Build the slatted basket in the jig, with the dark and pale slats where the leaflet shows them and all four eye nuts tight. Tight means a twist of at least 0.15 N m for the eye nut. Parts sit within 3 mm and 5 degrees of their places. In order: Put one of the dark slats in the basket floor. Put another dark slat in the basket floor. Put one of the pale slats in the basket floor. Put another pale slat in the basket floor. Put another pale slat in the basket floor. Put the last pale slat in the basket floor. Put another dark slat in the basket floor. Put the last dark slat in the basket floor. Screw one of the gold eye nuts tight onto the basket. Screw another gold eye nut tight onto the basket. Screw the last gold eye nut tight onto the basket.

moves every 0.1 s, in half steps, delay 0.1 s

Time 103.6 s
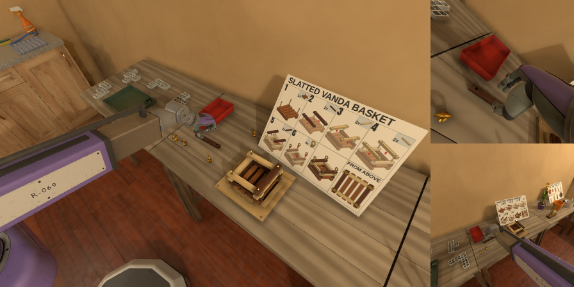C547 R467665419500600500565500576032t515524622i524571623m506572623r491531578l482533570e437607376

R500534497
R498518499t500504500i500496500m500496500
Ri500499500m500499500
Rt501512496i499494499m500494498r500499497l501499498
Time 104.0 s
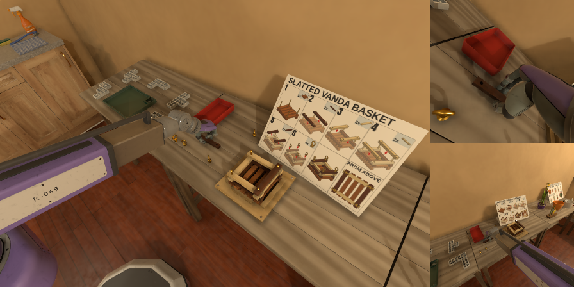C547 R467672419500600500566500575023t515529622i524567623m506567623r491531578l482533570e437614377

Rt500501500i500498500m500498500r500500499l500500501
Rt499500500r500500498l501500499
Ri500501500m500501501r500500497l501500499
Rl501500498
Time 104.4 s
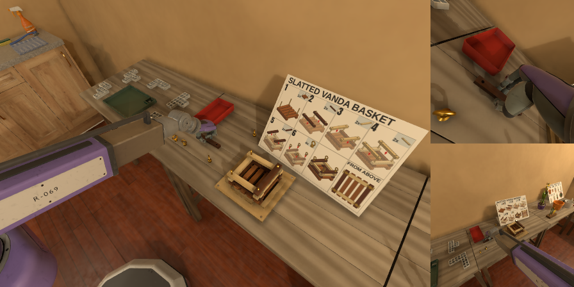C547 R467672419500600500566500575018t515532621i524565623m506565622r491531577l482532569e437614377

Rt500501500i500499500m500499500r500499497l501499498
Rt500500501m500498500r500500502l500501503
Rt500502501i500497500m500496500
Rt500503501i500496500m500496500
Rt500504500m500495500
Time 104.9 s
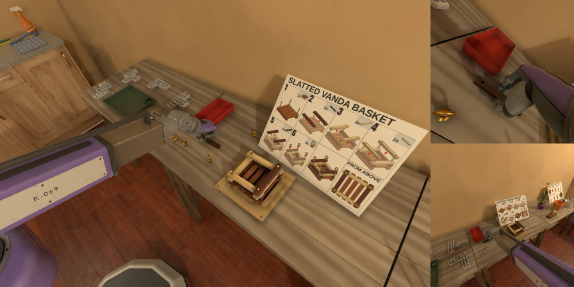C547 R467672419500600500566500575016t515532622i524564623m506563623r491531578l482532570e437614377

Rt500502499i500501500m500499499
Rt501503499i499500500m500499499r500500498l501499499
Rr500499497l501499498
Rt500504499i500498500m500497500r500499496l501499497
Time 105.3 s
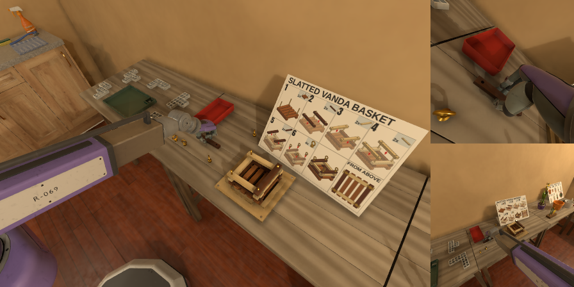C547 R467672419500600500566500575016t515532622i523563623m506563623r491530576l482531568e437614377

Rr500499496
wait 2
R500490497
R501480496
R500466497
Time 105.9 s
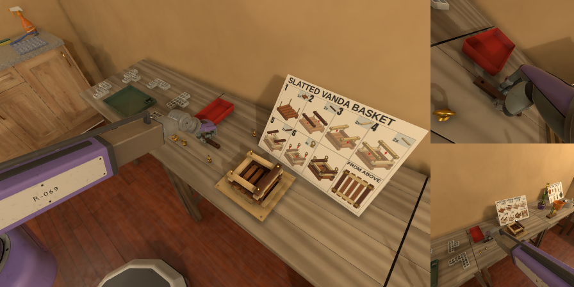C547 R467671419500600500566500575015t515532622i524563623m506562624r492530574l482531566e437612377

R500454497
R498452499
R501464498
R501480498
